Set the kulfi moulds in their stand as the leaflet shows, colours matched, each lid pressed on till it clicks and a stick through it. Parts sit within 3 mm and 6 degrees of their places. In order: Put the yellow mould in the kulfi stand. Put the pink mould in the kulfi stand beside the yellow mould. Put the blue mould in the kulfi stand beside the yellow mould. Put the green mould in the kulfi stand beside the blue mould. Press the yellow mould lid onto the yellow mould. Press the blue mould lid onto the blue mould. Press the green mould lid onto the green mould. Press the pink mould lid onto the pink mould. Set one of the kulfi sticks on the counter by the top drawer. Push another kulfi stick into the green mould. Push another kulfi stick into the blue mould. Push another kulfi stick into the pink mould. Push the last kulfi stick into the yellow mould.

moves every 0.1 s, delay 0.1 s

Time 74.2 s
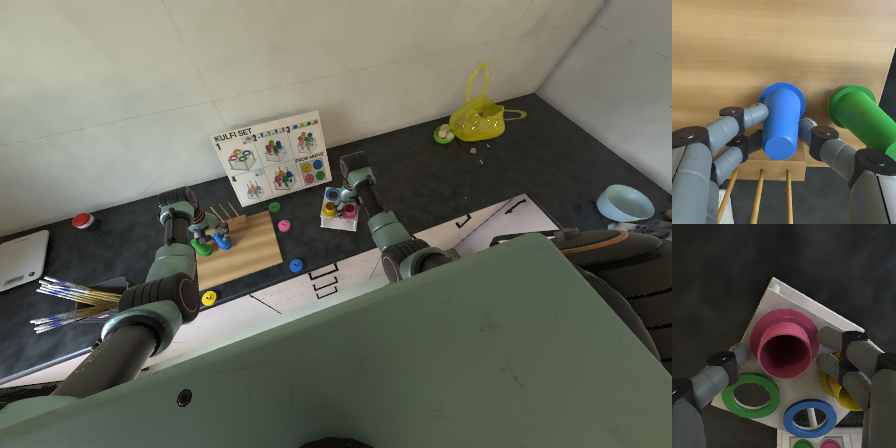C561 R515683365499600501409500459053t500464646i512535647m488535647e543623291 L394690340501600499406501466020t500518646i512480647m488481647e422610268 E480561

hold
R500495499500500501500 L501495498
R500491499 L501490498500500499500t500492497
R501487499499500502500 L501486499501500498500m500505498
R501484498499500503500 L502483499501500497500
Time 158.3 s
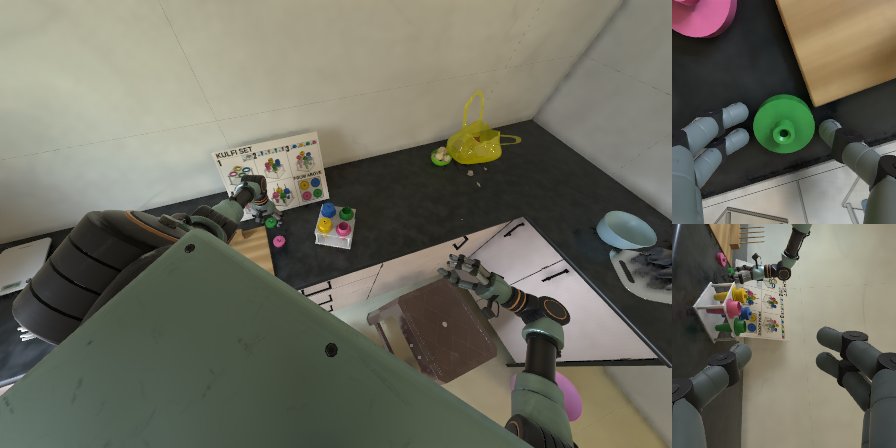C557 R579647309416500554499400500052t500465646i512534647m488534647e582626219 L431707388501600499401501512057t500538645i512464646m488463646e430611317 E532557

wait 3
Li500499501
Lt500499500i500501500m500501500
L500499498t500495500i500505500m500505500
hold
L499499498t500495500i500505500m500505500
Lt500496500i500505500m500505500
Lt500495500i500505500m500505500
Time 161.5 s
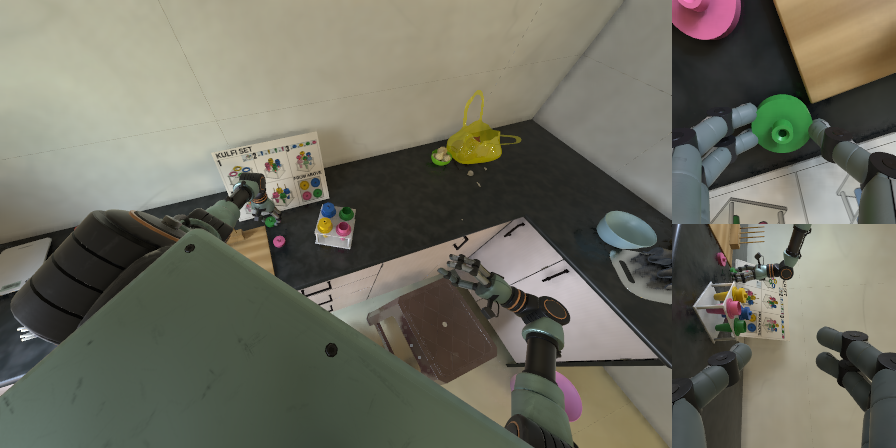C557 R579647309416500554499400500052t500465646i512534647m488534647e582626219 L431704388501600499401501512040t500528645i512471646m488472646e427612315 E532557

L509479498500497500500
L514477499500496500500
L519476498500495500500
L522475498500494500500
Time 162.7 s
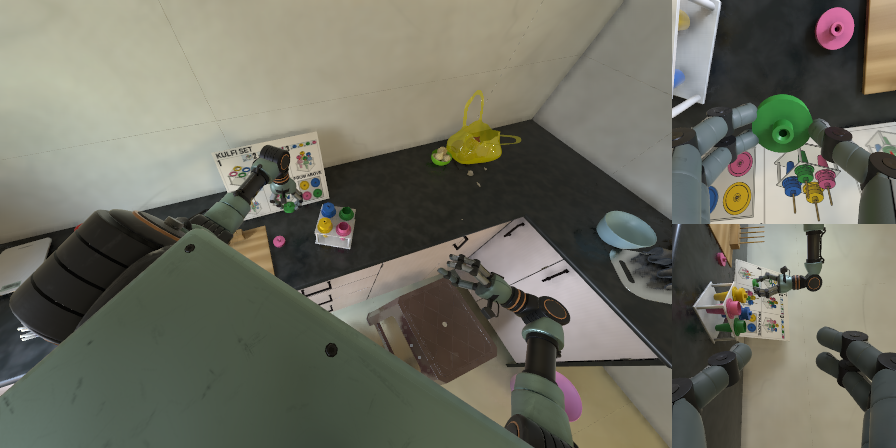C557 R579647309416500554499400500052t500465646i512534647m488534647e582626219 L457676387501600499401501487039t500528645i512471646m488472646e426614312 E532557

L529488498500494500500
L531493498500495500500
L531497498500496500500
L532499498500496500500
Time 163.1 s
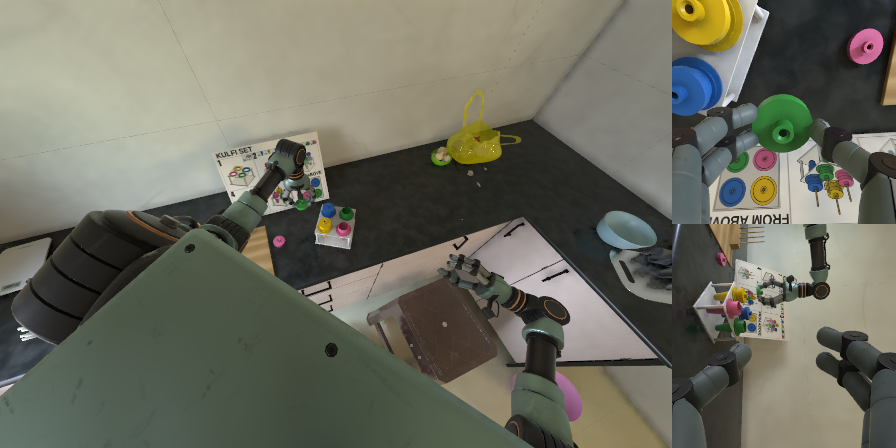C557 R579647309416500554499400500052t500465646i512534647m488534647e582626219 L472672386501600499402501478039t500528645i512471646m488472646e439617313 E532557

L532499498500496500500
L532499499500497500500
L533500499501496500500
L532500498501496500500
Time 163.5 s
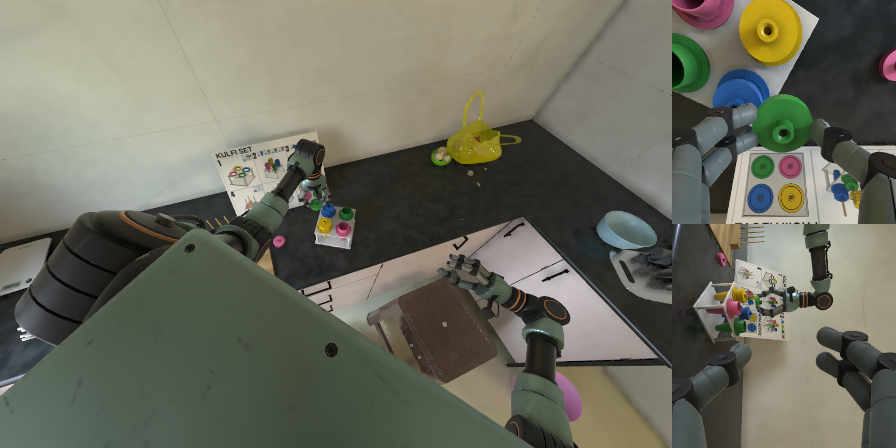C557 R579647309416500554499400500052t500465646i512534647m488534647e582626219 L485672386501600499404500473039t500528645i512471646m488472646e449618314 E532557

L531499498500496500500
L531499498500497500500
L530500497501497500500
L527500497501497500500
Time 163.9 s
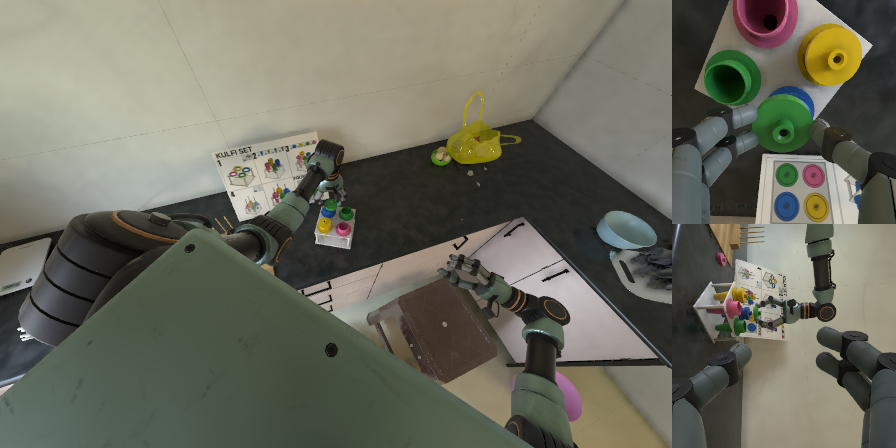C557 R579647309416500554499400500052t500465646i512534647m488534647e581626218 L499672386500600499405500468039t500528645i512472646m488472646e461617314 E532557

L524499498500497500500
L520499498500497499500
L517499498500498499500
L513499498
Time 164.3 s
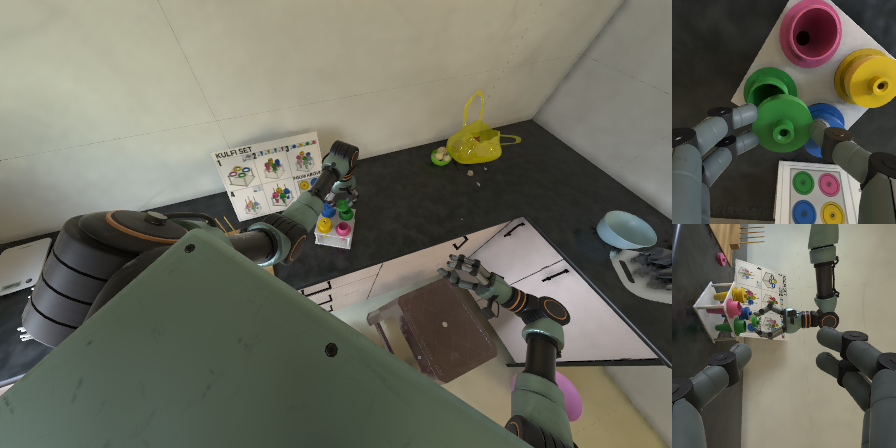C557 R579647309416500554499400500052t500465646i512534647m488534647e581626218 L509673385501600499407501463039t500528645i512472646m488472646e469616315 E532557

L508499499500499500500
L504499499
hold
hold
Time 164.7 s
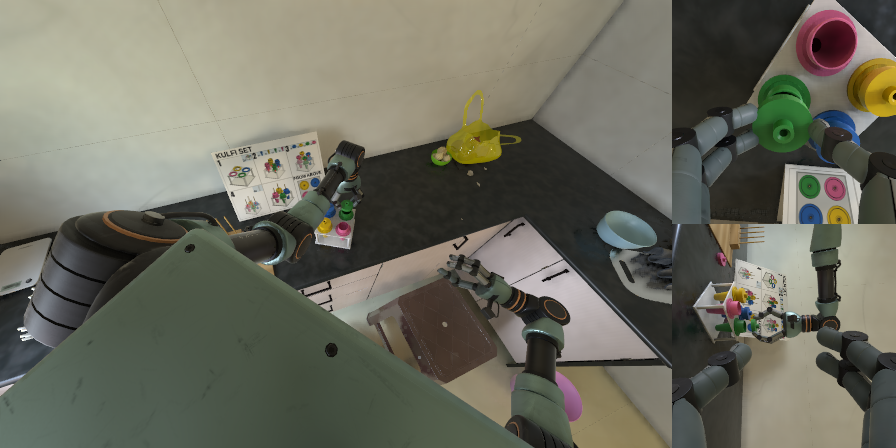C557 R579647309416500554499400500052t500465646i512534647m488534647e581626218 L513673385501600499407500462039t500528645i512472646m488472646e473614315 E532557

hold
hold
hold
L498499499
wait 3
L499501499
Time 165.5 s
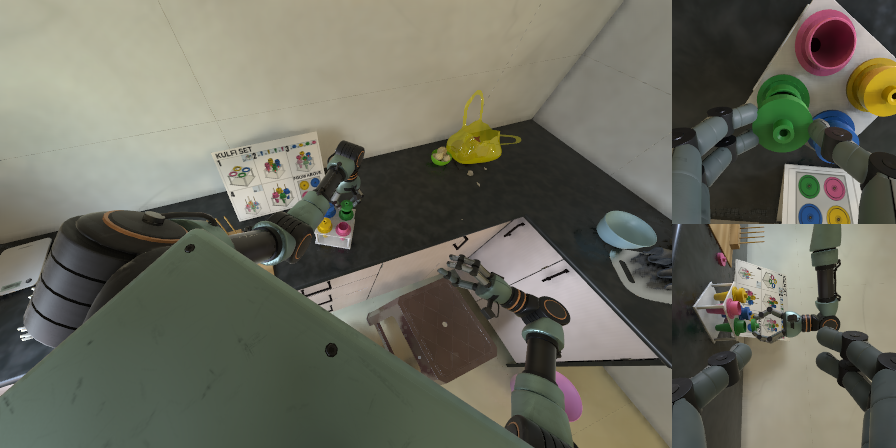C557 R579647309416500554499400500052t500465646i512534647m488534647e581626218 L512673385501600499407501462039t500528645i512472646m488472646e473614315 E532557

L499503499500500501500
L500504499
L500504499500500501500
L500504499500500502500
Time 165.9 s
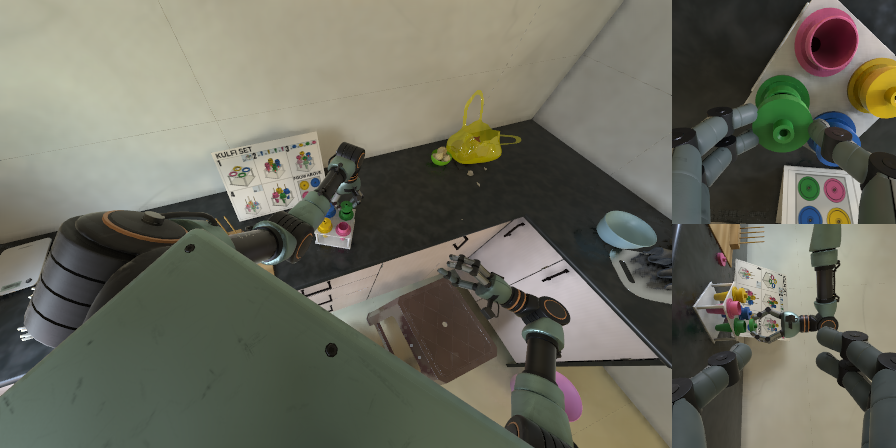C557 R579647309416500554499400500052t500465646i512534647m488534647e581626218 L512675385500600499407499462039t500528645i512472646m488472646e473614315 E532557

L500504499
L499504499501500501500
L498504499501500501500
L499505499
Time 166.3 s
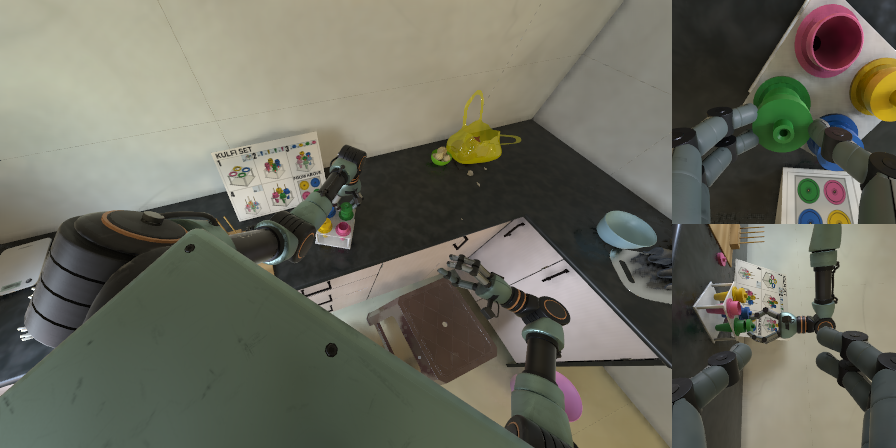C557 R579647309416500554499400500052t500465646i512534647m488534647e581626218 L512677385497600499407497462039t500528645i512472646m488472646e475614315 E532557

L499505499
L499503499
L499502499
L500501499
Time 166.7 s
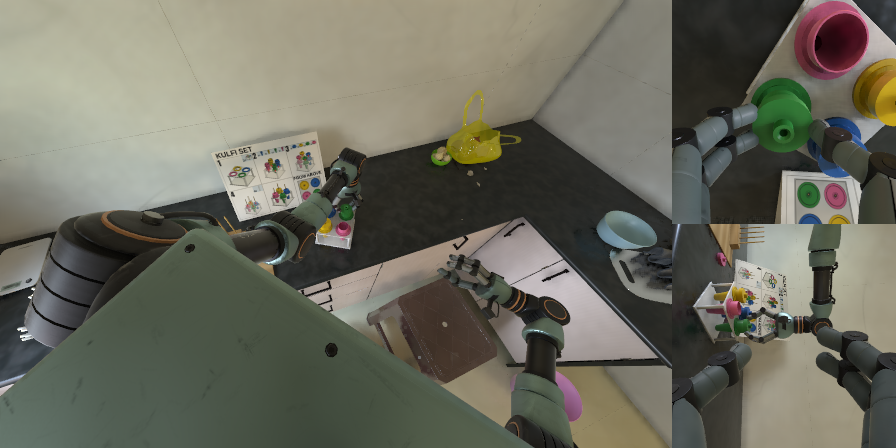C557 R579647309416500554499400500052t500465646i512534647m488534647e581626218 L512679385497600499407497462039t500528645i512472646m488472646e475614315 E532557

L500501499
hold
L499500499
L499500499
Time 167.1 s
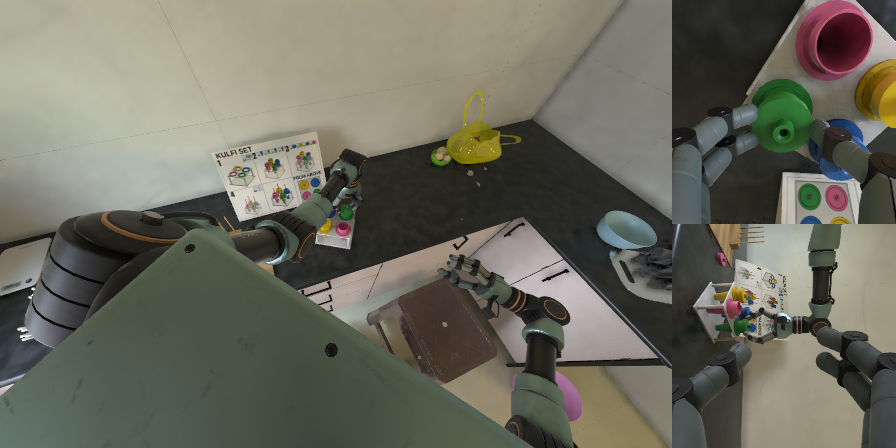C557 R579647309416500554499400500052t500465646i512534647m488534647e581626218 L512680385497600500407497462039t500528645i512472646m488473646e475614315 E532557

L499500499
L499500499
L499500499
L499501499m500513497
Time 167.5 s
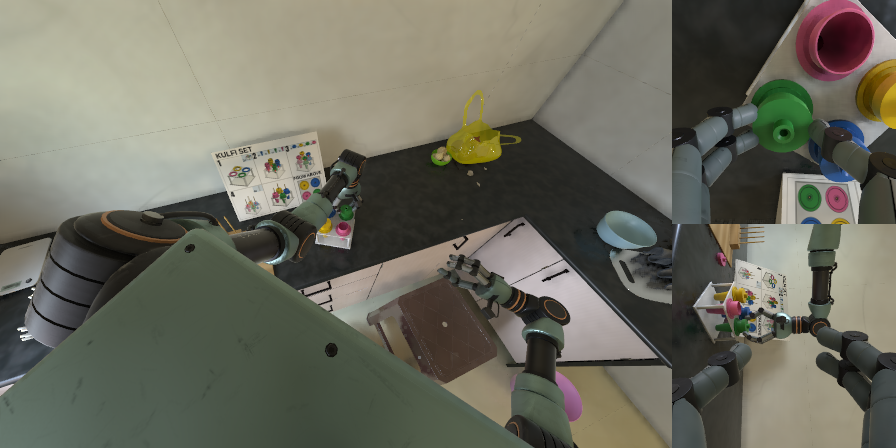C557 R579647309416500554499400500052t500465646i512534647m488534647e581626218 L512681385497600499407497462039t500528645i512472646m488473646e475614315 E532557

hold
L499500499
L499500499
L499501499
hold
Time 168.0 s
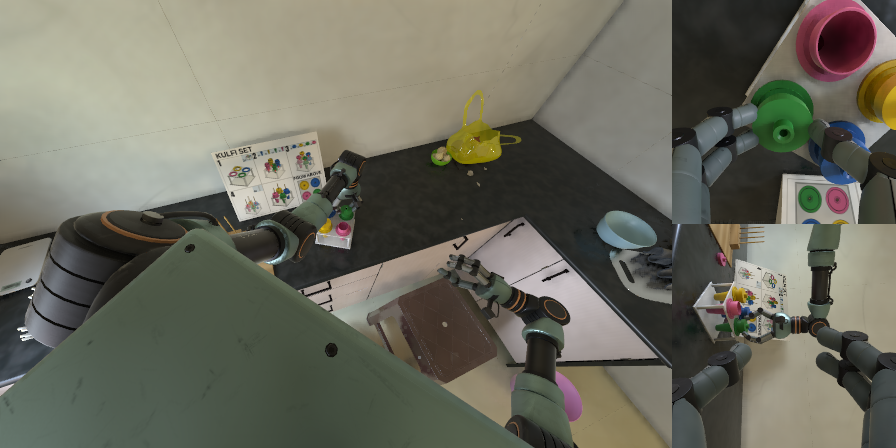C557 R579647309416500554499400500052t500465646i512534647m488534647e581626219 L512681385497600500407497462039t500528645i512472646m488473646e475614315 E532557

L499501499
L499502499
L499502499
L499502499
L499503499
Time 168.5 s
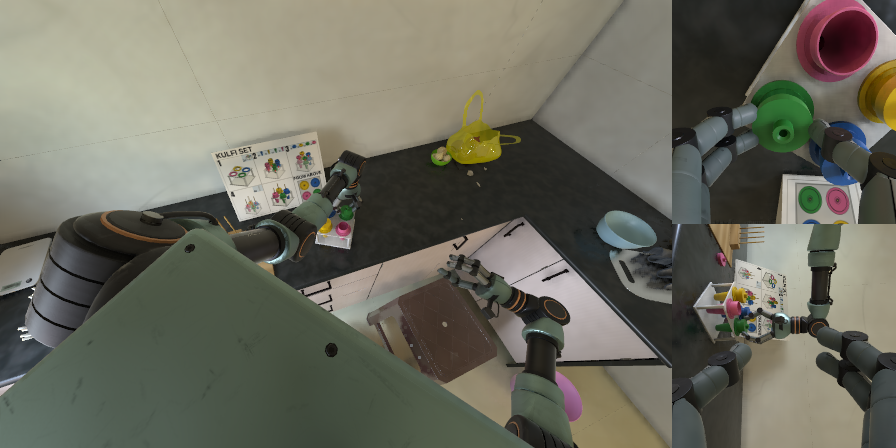C557 R579648309416500554499400500052t500465646i512534647m488534647e581626219 L512682385497600500407497462039t500528645i512472646m488472646e475613316 E532557

hold
L499504499
L499505499
L499500500
L499499499
hold
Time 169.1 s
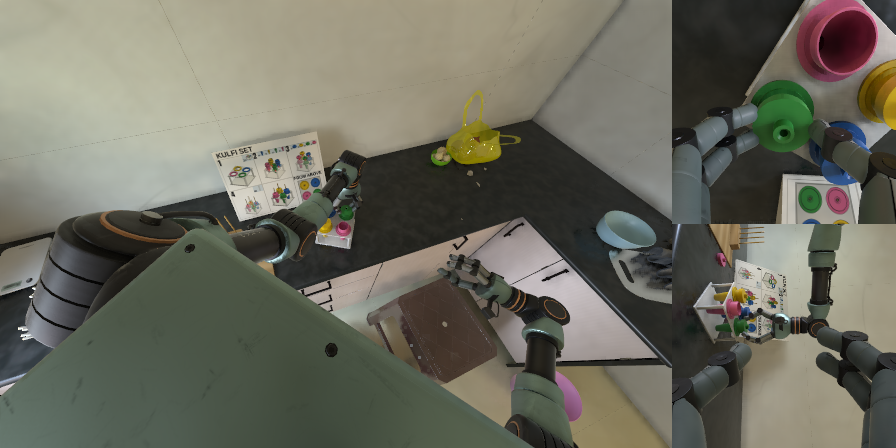C557 R579648309416500554499400500052t500465646i512534647m488534647e582626219 L512681386497600500407497462039t500528645i512472646m488473646e476613316 E532557

hold
hold
hold
L499499498
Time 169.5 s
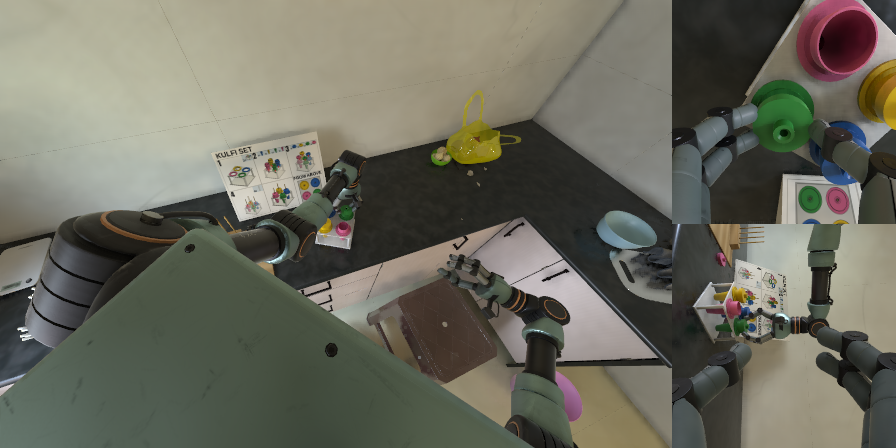C557 R579647309416500554499400500052t500465646i512534647m488534647e581626219 L512681385497600500407497462039t500528645i512472646m488473646e475613316 E532557

L499498498
L499497499
hold
hold
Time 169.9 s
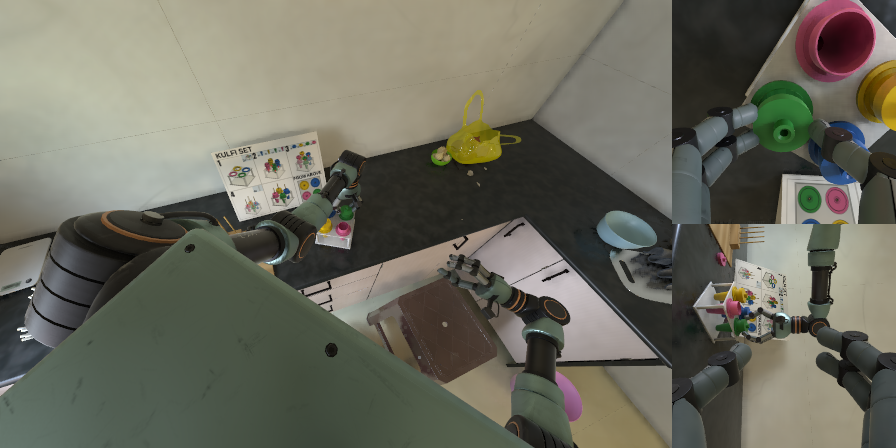C557 R579647309416500554499400500052t500465646i512534647m488534647e581626218 L512681385497600499407497462039t500528645i512472646m488473646e475614315 E532557

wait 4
L499500499
hold
L500500499
hold
